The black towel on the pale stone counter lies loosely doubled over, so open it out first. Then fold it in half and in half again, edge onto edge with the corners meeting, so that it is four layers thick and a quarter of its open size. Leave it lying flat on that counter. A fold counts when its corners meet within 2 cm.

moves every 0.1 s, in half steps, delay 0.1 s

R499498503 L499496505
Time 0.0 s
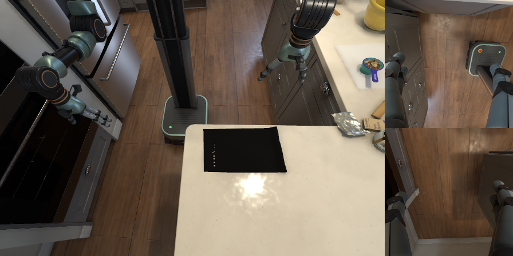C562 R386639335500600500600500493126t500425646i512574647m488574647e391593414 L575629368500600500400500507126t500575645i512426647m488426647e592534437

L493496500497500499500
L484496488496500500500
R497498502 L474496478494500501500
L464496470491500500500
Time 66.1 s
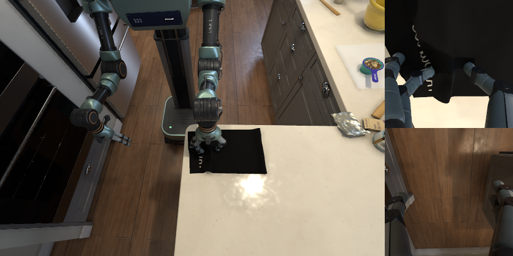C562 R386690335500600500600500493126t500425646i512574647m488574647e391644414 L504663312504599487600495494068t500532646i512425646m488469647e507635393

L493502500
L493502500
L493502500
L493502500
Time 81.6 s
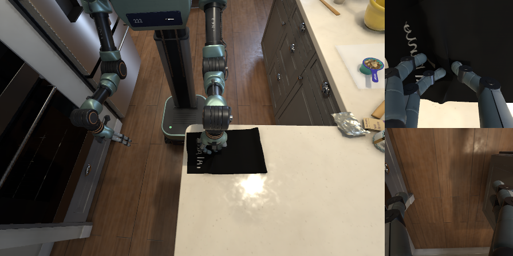C562 R386690335500600501600500493126t500425646i512574647m488574647e391644414 L507663311498600498600502495023t500513647i512458648m488488647e512630387

Li500506498
hold
hold
Li500501500
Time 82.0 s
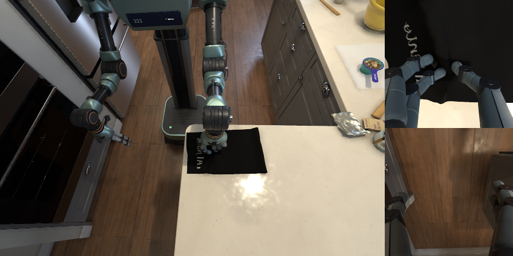C562 R386690335500600501600500493126t500425646i512574647m488574647e391644414 L507663311498600498600502495017t500513647i512469646m488488647e512630387

hold
Li500505501
hold
Li500506501
Li500507500
Li500507500
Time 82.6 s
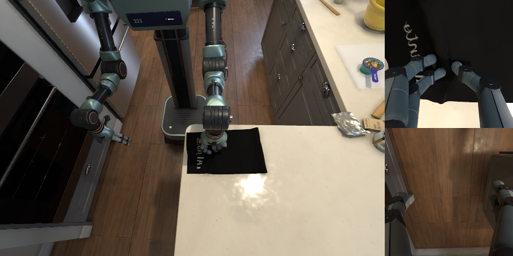C562 R386690335500600501600500493126t500425646i512574647m488574647e391644414 L507663311498600498600502495015t500513647i512474647m488488647e512630387

Li500508499
Li500508499
hold
hold
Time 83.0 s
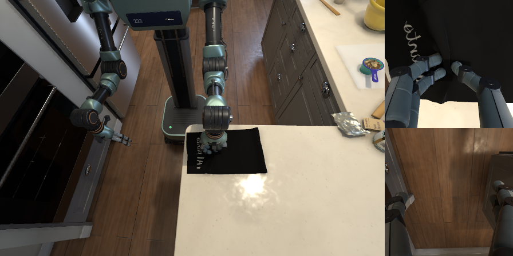C562 R386690335500600501600500493126t500425646i512574647m488574647e391644414 L507663311498600498600502495010t500513647i512482647m488488647e512630387

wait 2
Li500505500m500501500
hold
Li500505500
Li500506500
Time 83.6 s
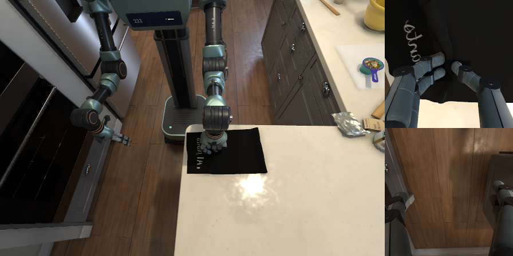C562 R386690335500600501600500493126t500425646i512574647m488574647e391644414 L507663311498600498600502495009t500512647i512486647m488487647e512630387

Li500506500
Li500506500
Li500506499
Li500506499
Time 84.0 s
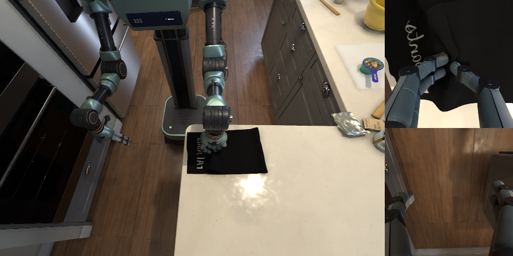C562 R386690335500600501600500493126t500425646i512574647m488574647e391644414 L507663311498600498600502495003t500510646i512492647m488488647e512630387

Li500507499
hold
Lt500493497i500505498m500505498
Lt500487494i500508495m500509496
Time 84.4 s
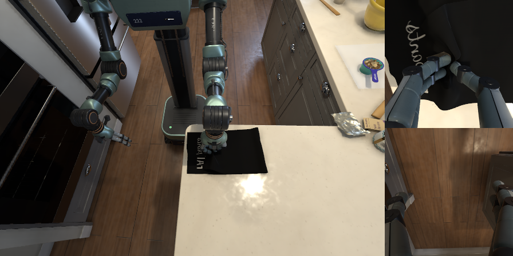C562 R386690335500600501600500493126t500425646i512574647m488574647e391644414 L507663311498600498600502495000t500510646i512495648m488490646e512630387

Lt500482491i500512493m500513495
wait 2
L501492502497500502500
L502484503491500500500
L505480504488498500500
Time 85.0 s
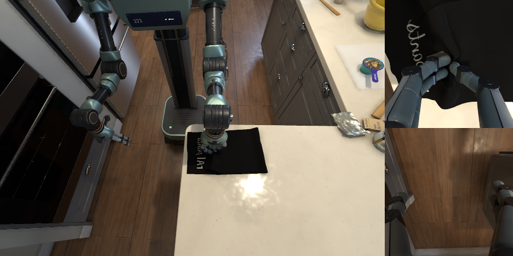C562 R386690335500600501600500493126t500425646i512574647m488574647e391644414 L507662311497600496600503495000t500509646i512494647m488491646e512630388

L505476504486498499500
L506472503484500500500
L506470503482500501500
L506472503481500499500
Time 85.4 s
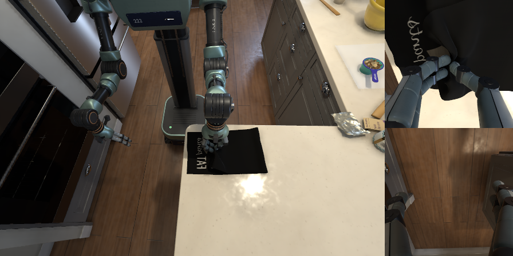C562 R386690335500600501600500493126t500425646i512574647m488574647e391644414 L508657311497599485600502496000t500509646i512494647m488491646e513634391

L505476504486500499500
L504478502488500500500
L504484502491500500500
L502492503
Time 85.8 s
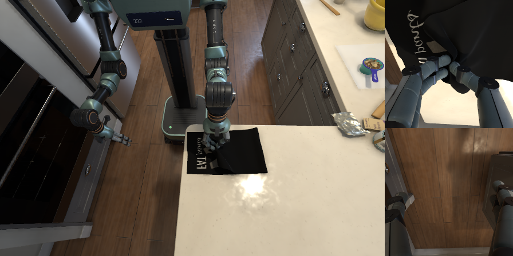C562 R386690335500600501600500493126t500425646i512574647m488574647e391644414 L509652311498597474600501496000t500509646i512494647m488491646e515636394

L502496503497500499500
hold
hold
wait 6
L503488501496500500500
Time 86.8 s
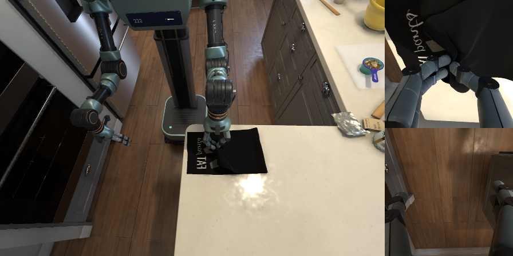C562 R386690335500600501600500493126t500425646i512574647m488574647e391644414 L509652311498596473600501496000t500509646i512494647m488491646e515637395

L508478502493500500500
L515468503491500500500
L522460501487500501500
L526456501484500500500
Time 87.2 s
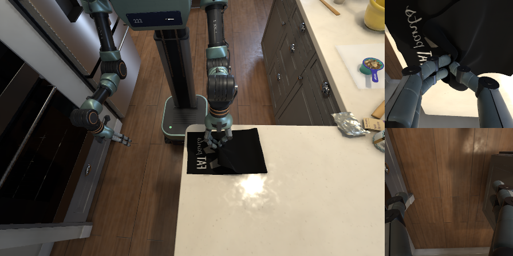C562 R386690335500600501600500493126t500425646i512574647m488574647e391644414 L511649311498595469600501496000t500509646i512494647m488491646e517637395

L529454502484500500500
L532454503487500501500
L534456503487500501500
L536456502489500501500
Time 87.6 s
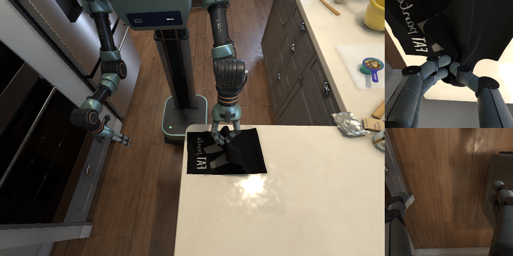C562 R386690335500600501600500493126t500425646i512574647m488574647e391644414 L517638311497591458600501496000t500509646i512495647m488491646e525636396

L536458502491500500500
L538460501491500500500
L542462501491500500500
L545466502494500501500
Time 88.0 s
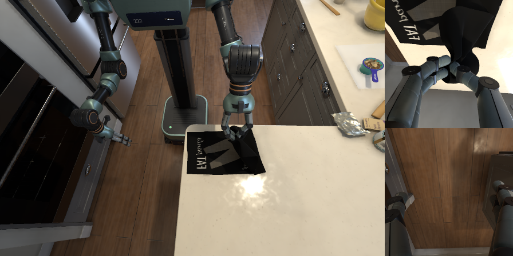C562 R386690335500600501600500493126t500425646i512574647m488574647e391644414 L526629310497587451600501496000t500509646i512495647m488491646e537633396

L545472502494500501500
L547476501497502502500
L547480501498502504500
L550480499499500505500
